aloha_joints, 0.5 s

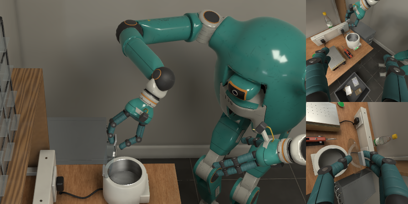R joints 109 53 -70 96 -127 85 -65, 669 -133 242, 67 -13 -73, 47 -68 56, 23, tips 0 -20 145, 12 19 146, -12 19 146. L joints 88 64 -24 73 -62 92 -142, 581 198 361, 7 -79 -60, -100 -5 -5, 126, tips 0 75 145, 12 -74 147, -12 -74 147. Torso joints 414. Camera 1407 521 1217, -62 -45 -64, -64 76 8
[1.539, 1.125, -0.412, 1.282, -1.076, 1.610, -2.474, 1.00, 0.000, 0.075, 0.145, 0.012, -0.074, 0.147, -0.012, -0.074, 0.147, 1.894, 0.929, -1.224, 1.681, -2.210, 1.477, -1.140, 0.18, 0.000, -0.020, 0.145, 0.012, 0.019, 0.146, -0.012, 0.019, 0.146, 0.414]

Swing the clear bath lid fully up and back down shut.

[1.539, 1.125, -0.412, 1.282, -1.077, 1.610, -2.474, 1.00, 0.000, 0.075, 0.145, 0.012, -0.074, 0.147, -0.012, -0.074, 0.147, 1.882, 0.796, -1.400, 1.895, -2.441, 1.615, -1.068, 0.18, 0.000, -0.021, 0.145, 0.012, 0.020, 0.146, -0.012, 0.019, 0.147, 0.414]
